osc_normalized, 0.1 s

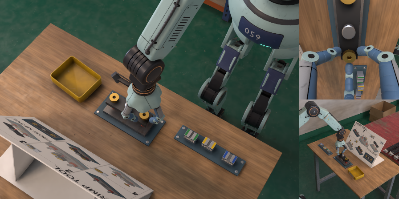R 507 -144 79, 0 0 -100, -85 52 0, 38, tips 0 -27 146, 23 13 147, -23 14 147. Base. Camera 996 180 1191, -42 -26 -87, -54 84 1

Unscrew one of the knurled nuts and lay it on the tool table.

[0.000, 0.000, 0.025, 0.000, 0.001, -0.330, 0.47, 0.000, 0.000, 0.000, 0.000, 0.000, 0.000, 0.000, 0.000, 0.000, 0.000, 0.000, 0.000]
